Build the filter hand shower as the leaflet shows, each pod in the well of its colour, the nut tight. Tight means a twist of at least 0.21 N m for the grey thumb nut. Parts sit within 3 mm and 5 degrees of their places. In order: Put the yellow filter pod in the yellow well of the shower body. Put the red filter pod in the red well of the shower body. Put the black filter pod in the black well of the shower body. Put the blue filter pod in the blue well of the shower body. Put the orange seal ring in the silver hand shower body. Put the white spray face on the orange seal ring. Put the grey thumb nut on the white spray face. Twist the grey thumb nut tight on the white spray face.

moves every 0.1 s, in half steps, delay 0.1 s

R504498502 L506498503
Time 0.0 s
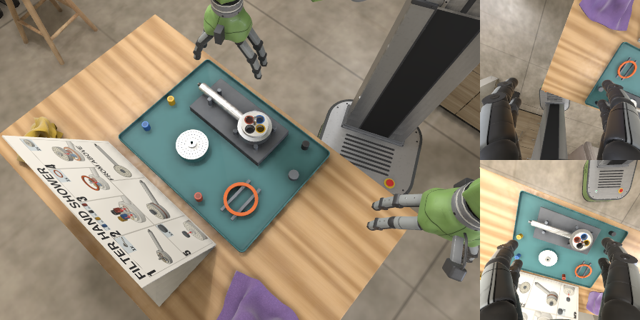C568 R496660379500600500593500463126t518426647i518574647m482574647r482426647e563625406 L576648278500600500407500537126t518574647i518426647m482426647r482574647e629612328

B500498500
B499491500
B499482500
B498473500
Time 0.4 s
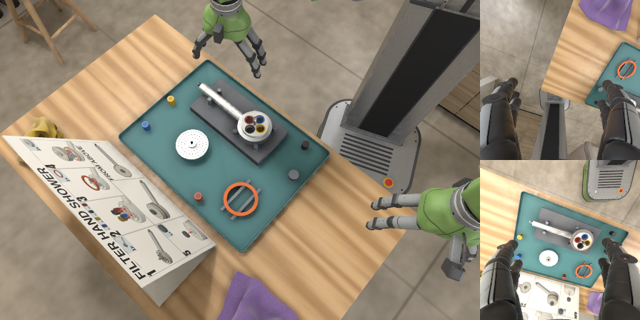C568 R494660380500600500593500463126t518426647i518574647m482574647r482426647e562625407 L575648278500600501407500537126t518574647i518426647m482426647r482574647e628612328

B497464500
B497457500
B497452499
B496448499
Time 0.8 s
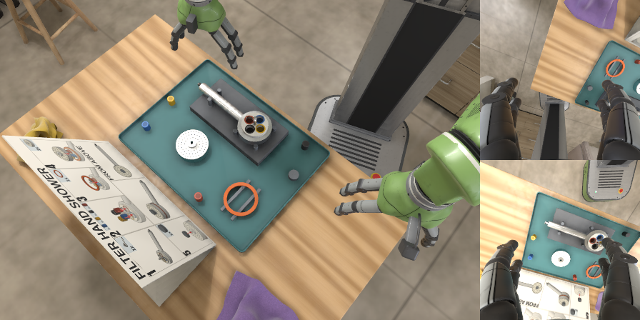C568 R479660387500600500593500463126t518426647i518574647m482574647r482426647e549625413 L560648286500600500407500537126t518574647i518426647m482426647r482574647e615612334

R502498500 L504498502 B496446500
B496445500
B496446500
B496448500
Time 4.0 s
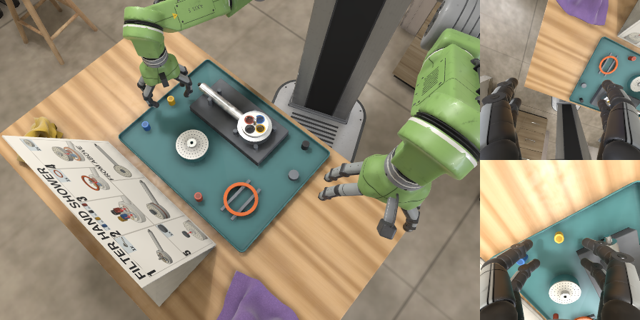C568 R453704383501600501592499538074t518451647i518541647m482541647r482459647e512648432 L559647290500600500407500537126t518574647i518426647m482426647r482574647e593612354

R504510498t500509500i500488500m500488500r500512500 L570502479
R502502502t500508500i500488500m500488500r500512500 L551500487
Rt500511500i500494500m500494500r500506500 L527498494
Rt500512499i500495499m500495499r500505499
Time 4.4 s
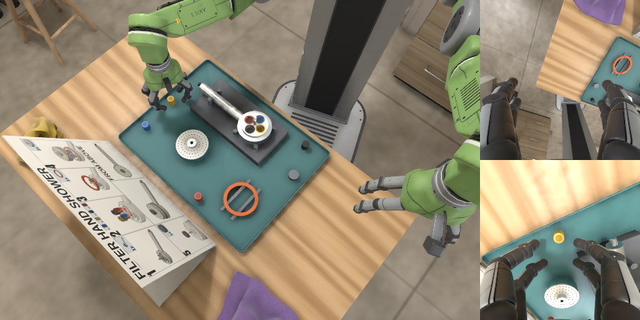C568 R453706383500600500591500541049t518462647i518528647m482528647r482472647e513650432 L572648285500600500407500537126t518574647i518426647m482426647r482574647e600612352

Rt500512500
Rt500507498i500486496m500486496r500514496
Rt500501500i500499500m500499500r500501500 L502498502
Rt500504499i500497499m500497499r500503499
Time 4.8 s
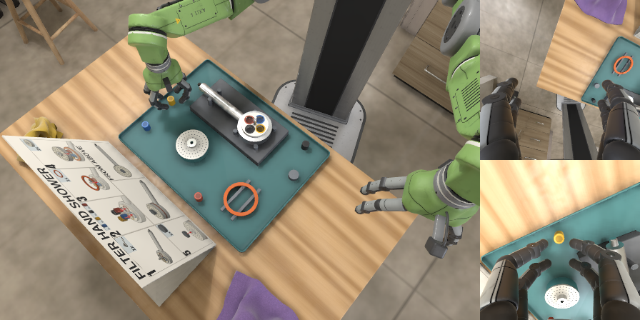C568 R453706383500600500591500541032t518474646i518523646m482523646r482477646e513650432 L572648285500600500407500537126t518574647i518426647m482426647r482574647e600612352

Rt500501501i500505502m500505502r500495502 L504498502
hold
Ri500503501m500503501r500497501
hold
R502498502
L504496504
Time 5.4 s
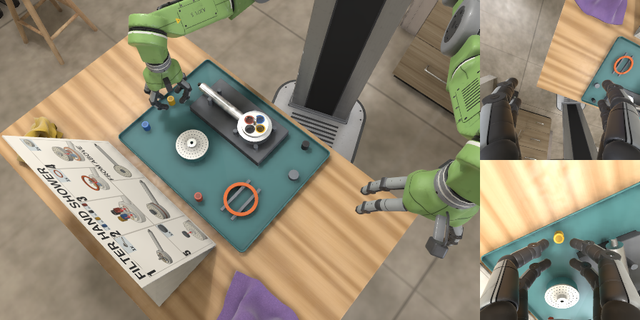C568 R453706383500600500591500541032t518476647i518523647m482523647r482477647e513650432 L572648285500600500407500537126t518574647i518426647m482426647r482574647e600612352

hold
hold
R502498502
R502498502
R502504502
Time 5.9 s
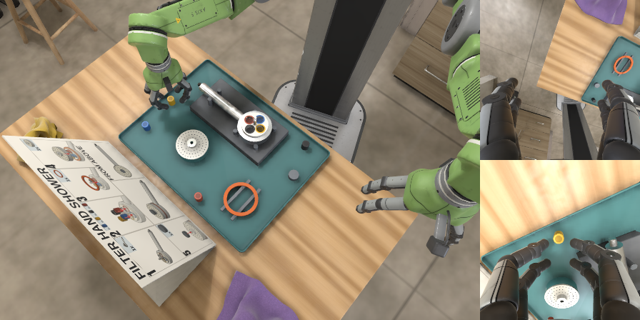C568 R453706383500600500591500541032t518476647i518524647m482524647r482476647e513650432 L572647285500600500407500537126t518574647i518426647m482426647r482574647e601611352

R502514500
R500522500
R500522500
R500518500
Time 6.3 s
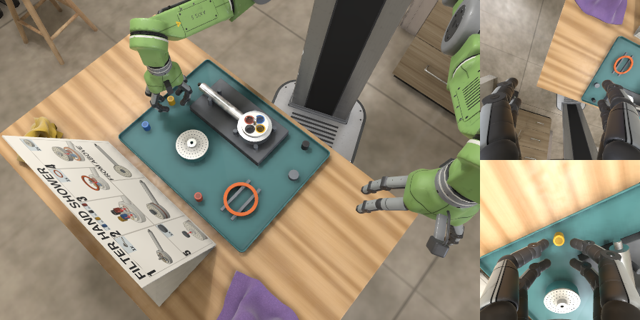C568 R453709383500600500591499541032t518476647i518524647m482524647r482476647e513651432 L572647285500600500407500537126t518574647i518426647m482426647r482574647e601611352

R500514498
R502510500t500506500i500495500m500495500r500505500
R502508502t500512500i500489500m500489500r500511500
Rt500512500i500488500m500488500r500512500
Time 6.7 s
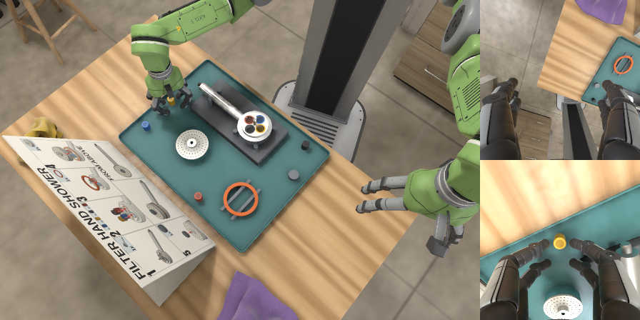C568 R453713382500600500591500541027t518479647i518522647m482522647r482478647e513652432 L572647285500600500407500537126t518574647i518426647m482426647r482574647e601611352

Rt500504498i500494498m500494498r500506498
Rt500508496i500487494m500488495r500512495
Rt500514493i500478490m500483491r500517491
Rt500516493i500478490m500483492r500517492
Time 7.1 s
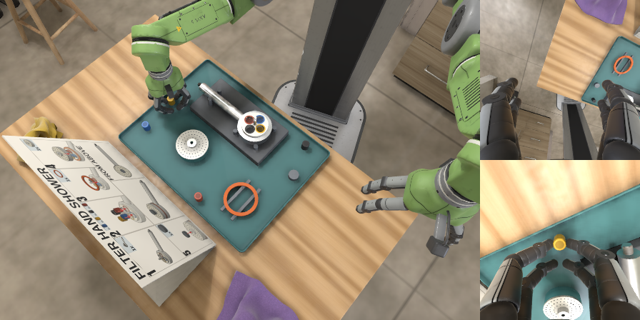C568 R453713382500600500591500541015t518484646i518515646m482509644r482491644e513652432 L572647285500600500407500537126t518574647i518426647m482426647r482574647e601611352

Rt500517493i500478490m500487494r500513494
hold
R504488500
R510470497
R527448490500498500500
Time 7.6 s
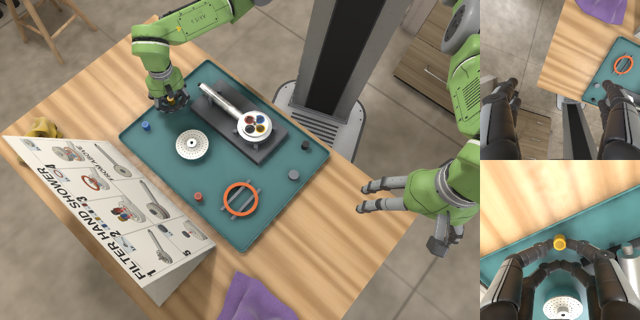C568 R453713382500600500591500541014t518485646i518515646m482506643r482494643e513652432 L572647285500600500407500537126t518574647i518426647m482426647r482574647e601611352

R550430481500494500500
R569422470500490500500
R580422463500486500500
R586428462500484498500
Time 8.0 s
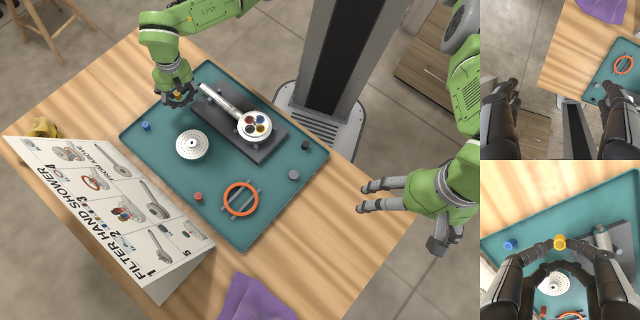C568 R462699378500600500590501544014t518485646i518515646m482506643r482494643e517649432 L572647285500600500407500537126t518574647i518426647m482426647r482574647e601611352

R590434462500482498500
R596440459500482498500
R599446453502482498500
R603452451502482498500
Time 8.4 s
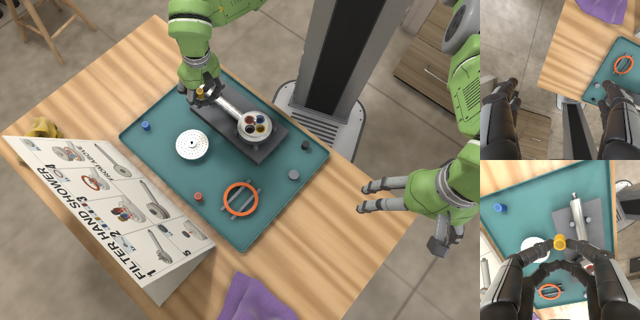C568 R481685370499600499584501555014t518485646i518515646m482506643r482494643e523643432 L572647285500600500407500537126t518574647i518426647m482426647r482574647e600611352

R605462454500482498500
R604480458500482498500
R600500461500482498500
R588528466500484498500
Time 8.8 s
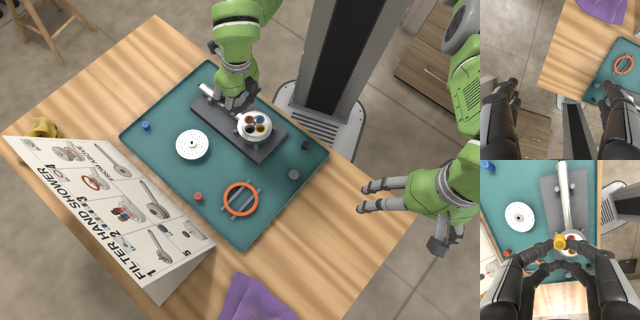C568 R502678359499600500576500565014t518485646i518515646m482506643r482494643e527639429 L572647285500600500407500537126t518574647i518426647m482426647r482574647e600611352

R569558474498486498500
R548572484498490498500
R525568494498494498500
R510552499
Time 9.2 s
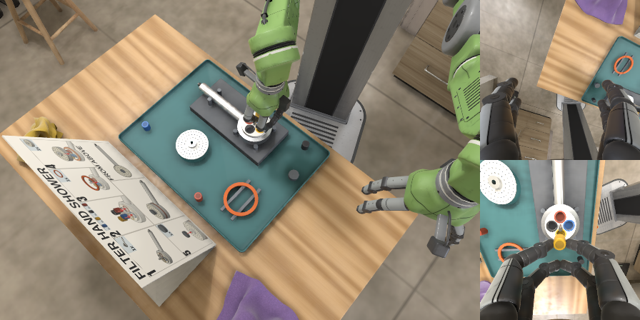C568 R517688353500600501569500573014t518485646i518515646m482506643r482494643e531646427 L572647285500600500407500537126t518574647i518426647m482426647r482574647e601611352

R504536502e502514504
R502518502
R500506504t500511496i500485495m500494498r500506498
R500502502t500507497i500491497m500500501r500500501
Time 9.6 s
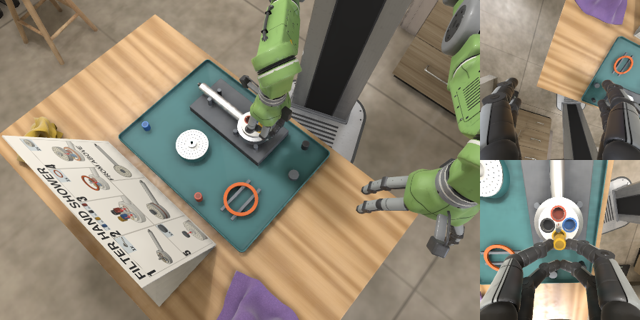C568 R518696353500600500568500573014t518485646i518515646m482506643r482494643e531649428 L572647285500600500407500537126t518574647i518426647m482426647r482574647e601611352

hold
R500500502m500499499r500501499
hold
hold
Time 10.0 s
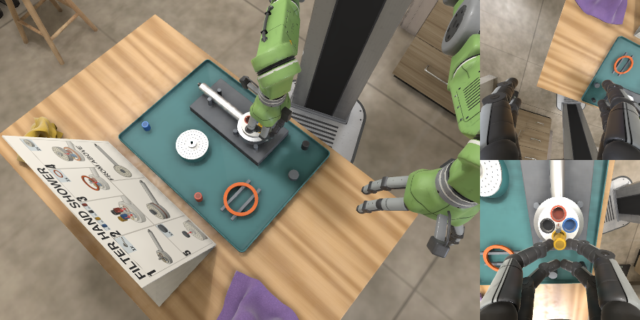C568 R518697353500600500568500573015t518485646i518516646m482507644r482493644e531650428 L572647285500600500407500537126t518574647i518426647m482426647r482574647e601611352

hold
hold
R500498502
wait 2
R498500502
R496502504
R496504504
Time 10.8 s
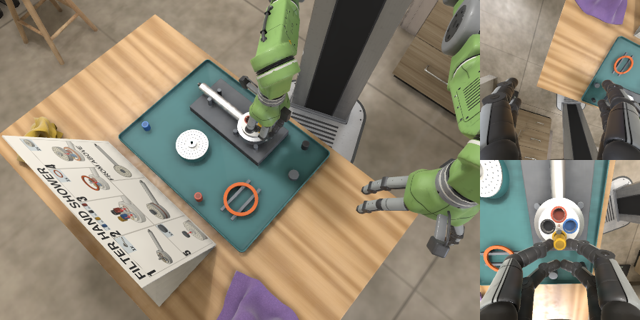C568 R518697353500600500568500573015t518485646i518516646m482507643r482493643e531650428 L572647285500600500407500537126t518574647i518426647m482426647r482574647e601611352

R496506502
R498506500
R502504502
R504504502
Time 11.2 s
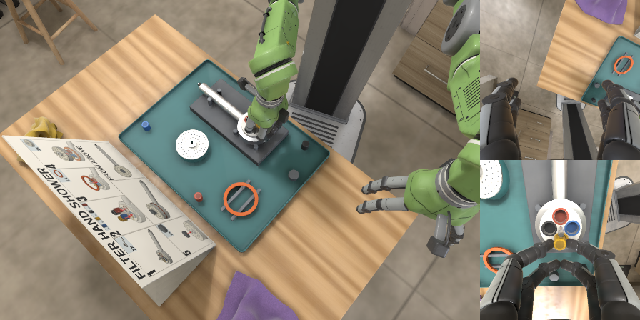C568 R517698353500600500568500573015t518485646i518516646m482507643r482493643e531650428 L572647285500600500407500537126t518574647i518426647m482426647r482574647e601611352

R502506502
R502508502t500508498i500487496m500497499r500503499
R500510504t500508497i500484494m500495498r500505498
R500498502t500510497i500481493m500493497r500507497
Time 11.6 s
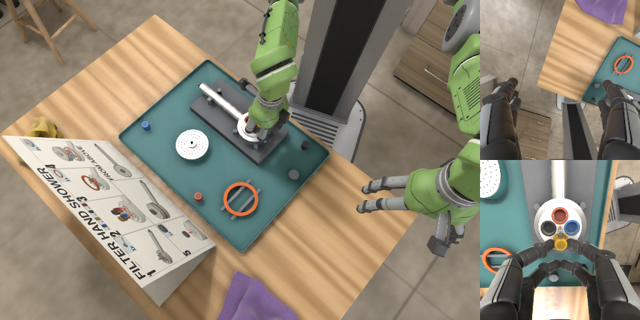C568 R517699353500600500568500573015t518486645i518517647m482507643r482493643e531651428 L572647285500600500407500537126t518574647i518426647m482426647r482574647e601611352

Ri500480492m500492497r500508497
hold
Rt500511496
hold
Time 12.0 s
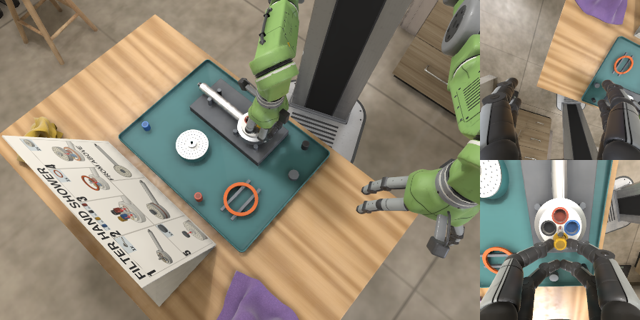C568 R517698353500600500568500573014t518485646i518516646m482506643r482494643e531650428 L572647285500600500407500537126t518574647i518426647m482426647r482574647e601611352

hold
R500500504t500508497i500487495m500497499r500502499
Rt500507498i500489496m500499500r500501500
R500502504t500508497i500488495m500498499r500502499
R500504504
R500508504t500510496i500485494m500495497r500505497
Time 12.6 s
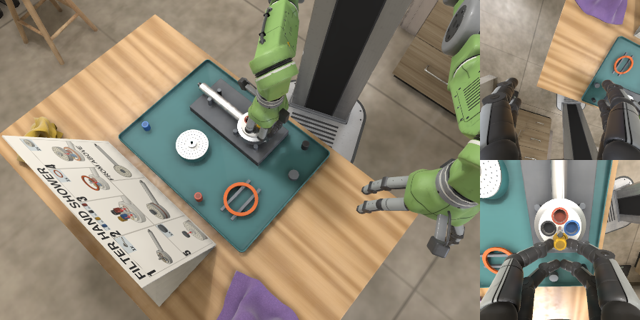C568 R517698353500600500568500573015t518485646i518516646m482507644r482493644e531650428 L572647285500600500407500537126t518574647i518426647m482426647r482574647e601611352

R500510504t500511495i500483493m500493496r500507496
R502512504t500512496i500480492m500491496r500509496
R500500502500500500500t500513495i500477490m500489495r500511495
Rt500513495i500475489m500488494r500513494
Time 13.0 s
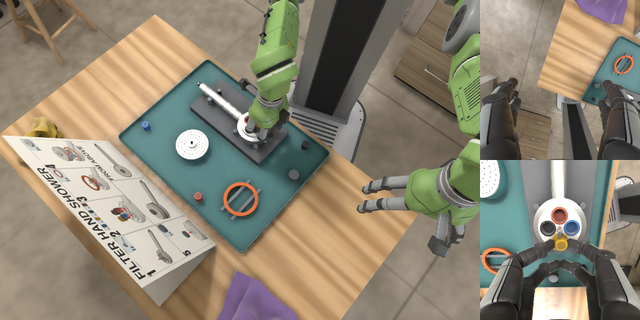C568 R517699353500600500568500573014t518486645i518517646m482506643r482494643e531651428 L573647285500600500407500537126t518574647i518426647m482426647r482574647e601611352

R500500504t500514494
Rr500512494
hold
hold
R500494502
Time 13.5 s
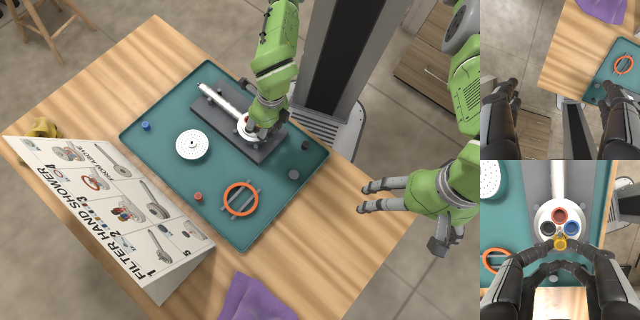C568 R517699353500600500568500573014t518486646i518516646m482506643r482495643e531651429 L572647285500600500407500537126t518574647i518426647m482426647r482574647e601611352

R500488502
R500488502t500513495i500480492m500491496r500509496
Rt500508497i500487495m500498499r500502499
Rt500506498i500489496m500499500r500500499
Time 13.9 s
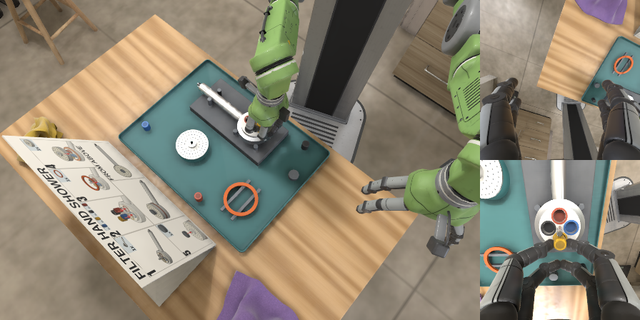C568 R517697353500600500568500573014t518485646i518516646m482506643r482495643e531650429 L572647285500600500407500537126t518574647i518426647m482426647r482574647e601611352

Rm500499500r500501500
Rt500507497
hold
hold
